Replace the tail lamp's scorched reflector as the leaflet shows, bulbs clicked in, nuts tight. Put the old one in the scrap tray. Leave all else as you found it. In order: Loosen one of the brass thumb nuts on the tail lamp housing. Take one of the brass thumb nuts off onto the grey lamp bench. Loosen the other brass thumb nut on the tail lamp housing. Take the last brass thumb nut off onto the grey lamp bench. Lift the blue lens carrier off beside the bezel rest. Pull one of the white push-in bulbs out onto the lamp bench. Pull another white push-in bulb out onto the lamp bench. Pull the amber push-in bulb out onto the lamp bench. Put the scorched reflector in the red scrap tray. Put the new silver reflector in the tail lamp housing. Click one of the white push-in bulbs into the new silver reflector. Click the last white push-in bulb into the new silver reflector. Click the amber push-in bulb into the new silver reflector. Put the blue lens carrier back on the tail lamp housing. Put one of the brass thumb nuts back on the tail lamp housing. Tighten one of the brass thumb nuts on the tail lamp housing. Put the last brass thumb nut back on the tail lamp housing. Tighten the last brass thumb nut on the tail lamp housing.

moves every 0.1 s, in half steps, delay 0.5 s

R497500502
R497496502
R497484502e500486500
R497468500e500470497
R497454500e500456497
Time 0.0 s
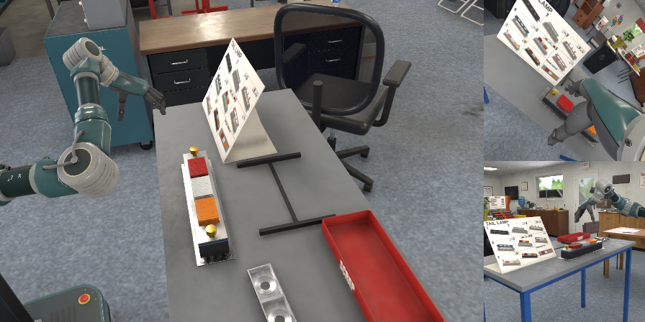C538 R418643494500600499593501537096t515488623i521606624m504606625r487607622l472604602e411627411

R496446501e500450500
R497440502e498446501
R497448502e498454501
R498460501e500464500
R498464501e502466499
R498456501e502458499
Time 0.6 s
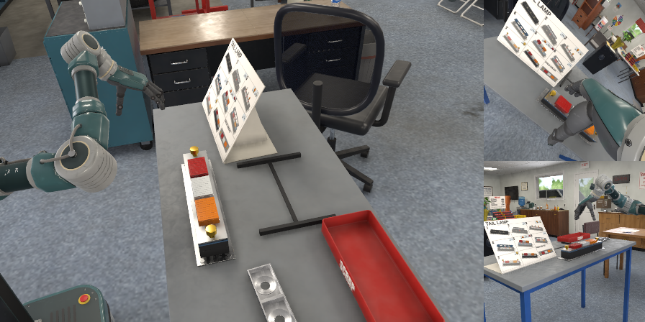C538 R418636494499600499593501537096t515488623i521606624m504606625r487607622l472604602e411619411

R496452501e500454497
R496452501e500454500
R496452501e500454500
R497452502e500454500
R497460502e500458497
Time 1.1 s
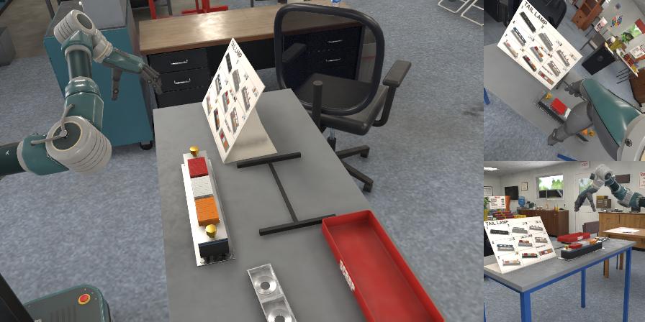C538 R418625494499600499593501537096t515488623i521606624m504606625r487607622l472604602e411608411

R497474502e500470497
hold
hold
hold
hold
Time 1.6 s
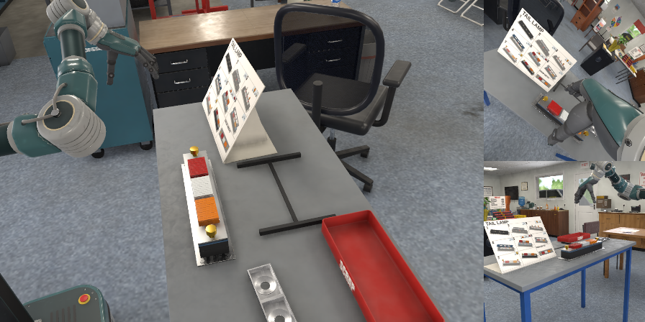C538 R418613494499600499593501537096t515488623i521606624m504606625r487607622l472604602e411596411

hold
hold
B503500497
B511501489
B522502479
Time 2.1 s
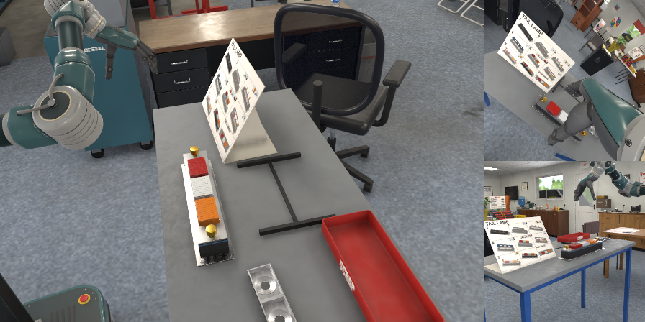C538 R418611494499600499593501537096t515488623i521606624m504606625r487607622l472604602e411594411

B533502469
B542502461
B547502455
B550503453
B549503453
B546503456
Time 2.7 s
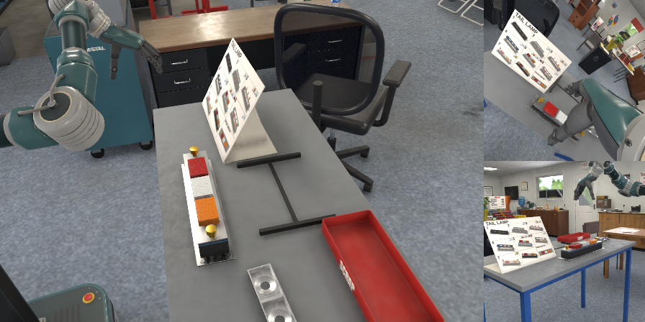C538 R429611491500600499595501531096t515488623i521606624m504606625r487607622l472604602e415594409

B540502461
B533501468
B524501477
B513501488
hold
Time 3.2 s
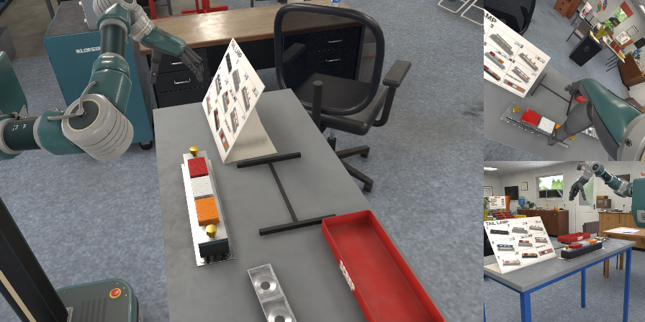C538 R457611479499600499599501515096t515488623i521606624m504606625r487607622l472604602e430594399

hold
hold
hold
hold
hold
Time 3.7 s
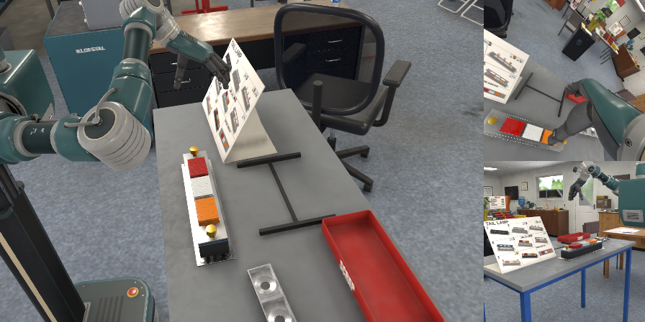C538 R467611473499600499600501510096t515488623i521606624m504606625r487607622l472604602e437594394

hold
hold
hold
Rr500498500
Ri501500500m501500500r500475500l501490505
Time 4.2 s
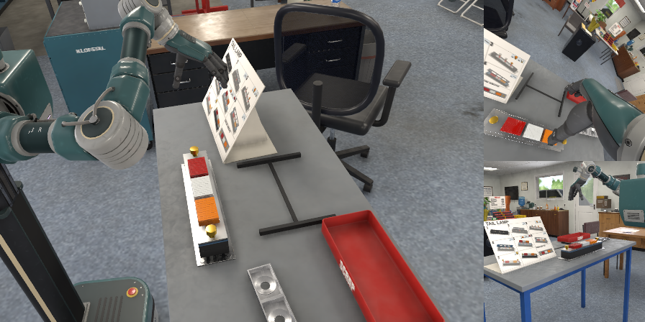C538 R466611473499600499600501510096t515488623i521606624m504606625r487607622l472604602e436594395

Ri502500500m502500500r501445484l504460505
Rr502440459l507438484
Ri502500500r502461446l506447457
Rr501487461l503475456
Rr501499483l500497472
Rr501500496l500501493
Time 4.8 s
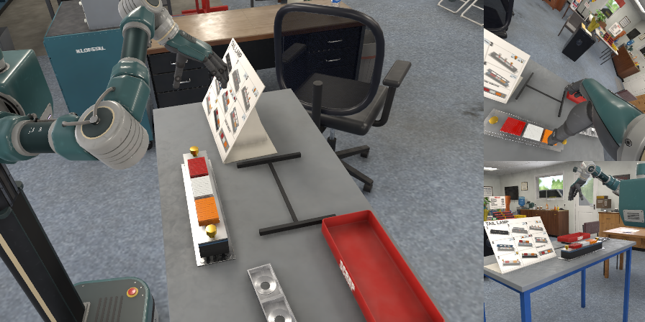C538 R466611473499600499600501510096t515488623i522605624m504606625r487591622l472599605e436594395

Rl501500498
R498502504501500502500r500500499l501500498
R496504508504500502500
R492508513506500505500e500506497
R487512519511500509500e499504496
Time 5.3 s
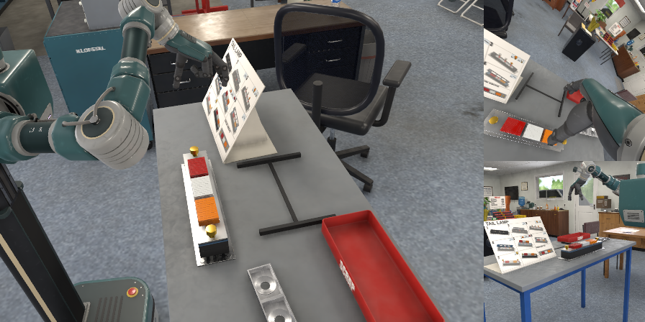C538 R466611473499600499600501510096t515488623i524605624m506606625r490540567l478539562e436594395

R484516526515500514500e499504496
R480518531518502519500e499504496
R476520536522504521500e499506496
R470522541527504525500e499510491
R465522544532506531500e499510491
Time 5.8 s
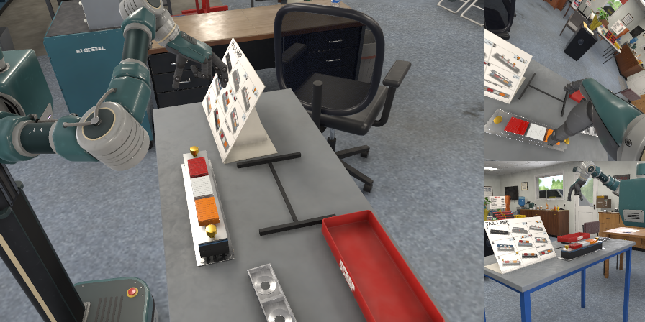C538 R465613476494600505599505510096t515488623i524605624m506606625r490540566l479539560e437595395

R461520549534508537500e499510491
R456516553535512544500e499510491
R453510555537516550500e499512491
R454502557539522556500e499512491
R454496557541526562500e499516491
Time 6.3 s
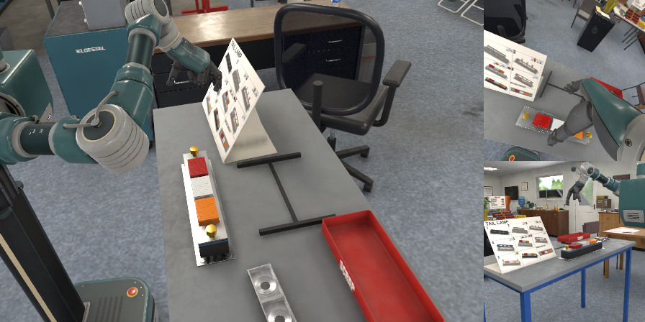C538 R457618486473592527596525509096t515488623i524605624m506606625r490540566l479539560e436596393

R457486557541530569500e499516491
R463476555542534578500e499518491
R476466553541540586500e499520491
R490460549538544593500e498516490
R507454544537548598500e496516488
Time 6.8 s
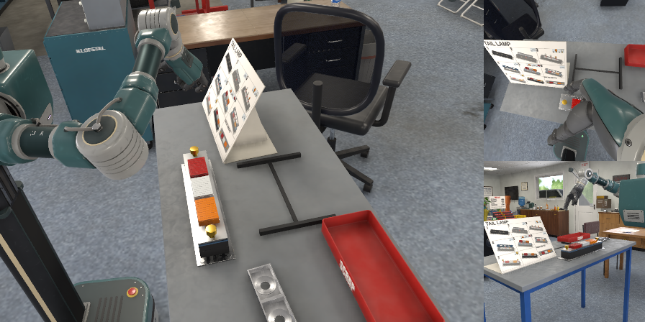C538 R445618501445558560577564508096t515488623i524605624m506606625r490540566l479539560e436598392

R524450537533552606500e496516488
R540450528530554616500e496518488
R552454522527554625500
R559462515523552630500
R559472507520546633500
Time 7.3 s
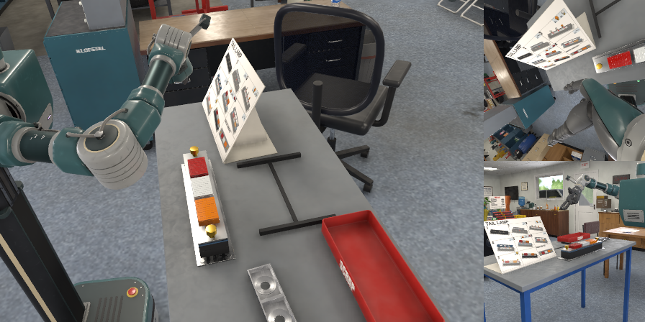C538 R442607513451497587523596516096t515488623i524605624m506606625r490540566l479539560e436602390

R556482503518540634500
R550494499518536634500
R547508497518534637500
R544520493519532638500
R542532490520532640500
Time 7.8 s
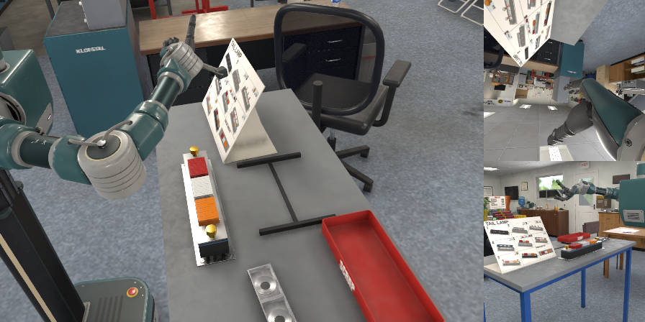C538 R460595518530464588434559546096t515488623i524605624m506606625r490540566l479539560e435606388

R538542488520534640500
R531554485520536640500
R526564484522538639500
R522572482522546636500
R518580480516554628500
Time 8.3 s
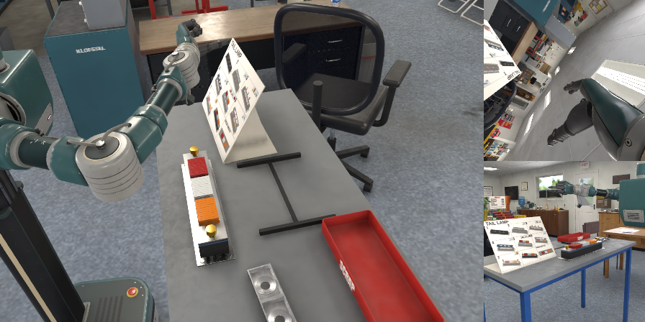C538 R474601516568519571439462569096t515488623i524605624m506606625r490540566l479539560e435605387

R515584480508558609500
R511578478497560586500
R511576470488560567500
R509574454484562560500
R511584431485570562500
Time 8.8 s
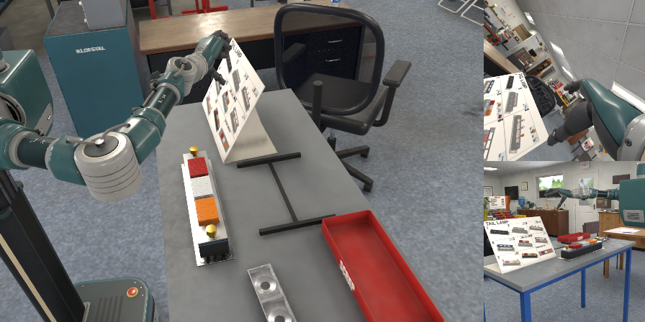C538 R479621510535575557539433564096t515488623i524605624m506606625r490540566l479539560e435606387

R512586409489582564500
R511584390491590560500
R508574382494592553500
R502566381493592546500
R498556382492590537500
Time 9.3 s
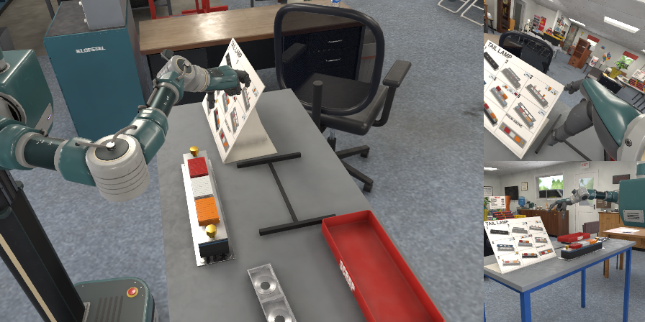C538 R481643497509592537594480528096t515488623i524605624m506606625r490540566l479539560e436610391

R493546385490586531500
R488536389488582525500
R481528393487578519500
R478522398484574516500
R476516407482570513500
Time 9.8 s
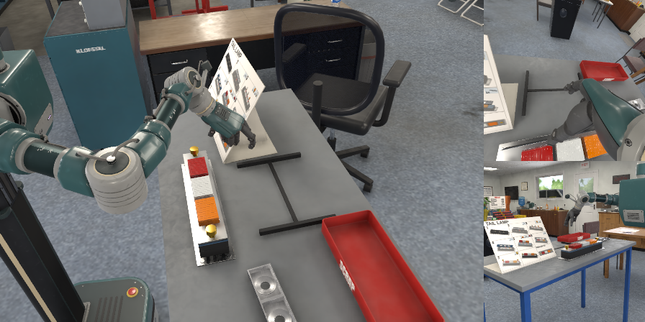C538 R482660468496595531585520452096t515488623i524605624m506606625r490540566l479539560e435615387

R476510414482564510500e499406481
R475504422481558508500
R475494422482554505500
R472500432482548505500
R476496446483540504500
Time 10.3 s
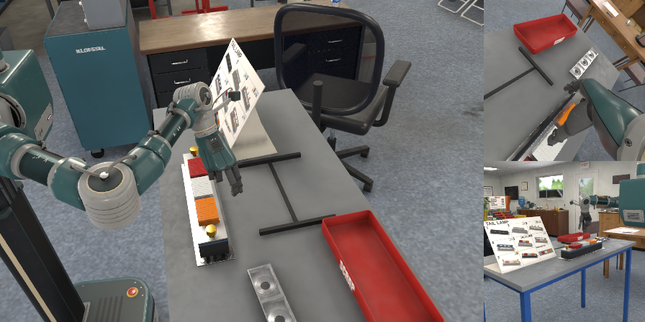C538 R478666444498597524540523411096t515488623i524605624m506606625r490540566l479539560e432619382

R479496456485534503500
R480494465487528502500
R483494473488522501500
R487494478491516501500e500394517
R490496485494510502500
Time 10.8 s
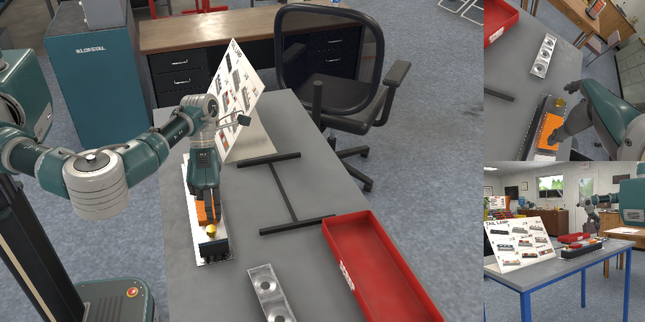C538 R472667426500600509497509400096t515488623i524605624m506606625r490540566l479539560e430608378

R496492491496508498500
hold
hold
hold
R497498502
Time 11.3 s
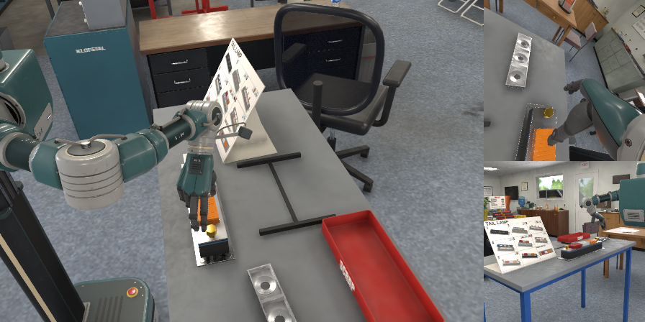C538 R468666418500600500479500402096t515488623i524605624m506606625r490540566l479539560e430594379

hold
hold
R497498502
R495498503
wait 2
R497498502
hold
Rt500501500i500497501m500499500
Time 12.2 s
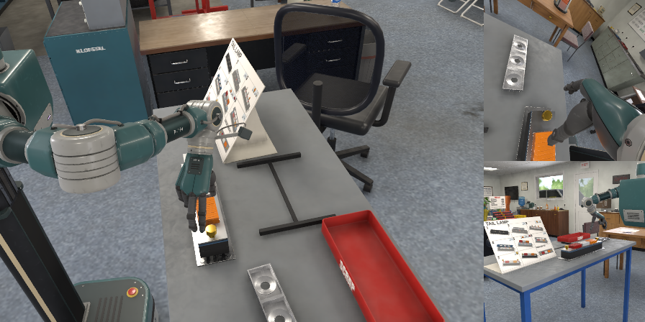C538 R468666418500600500478500402096t515488623i524605624m506606625r490540566l479539560e430594379

R500510503t500506501i500490501m500493500e504496509
R502528506498500501500t500511501i500485501m500488500e509494520
R505542511t500515501i500488500m500488500e512506521
R505546514t500513500i500490500m500488500e513520518
R502548510t500512500i500489500m500488500e511524516
R503548508t500513500i500489500m500488500
R502544506t500506500i500496500m500489500
